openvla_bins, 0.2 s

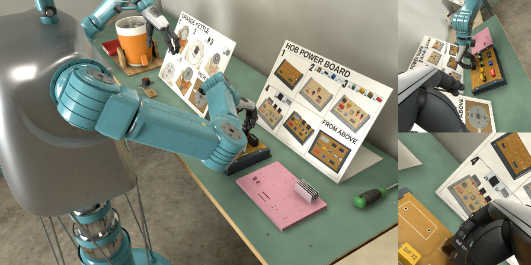R 144 -16 1254, 6 81 58, 85 -35 39, 14, tips 15 32 124, 23 61 125, 6 61 126. L -131 -296 1333, 8 80 60, -80 -30 51, 96, tips 15 12 123, 21 -106 124, 4 -106 125. Base. Camera 808, -8 -80 -60

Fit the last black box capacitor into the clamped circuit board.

128 129 129 128 129 127 0 128 128 128 128 128 128 128 128 128 128 128 128 128 128 128 255 128 128 128 128 128 128 128 128 128 128 128 128
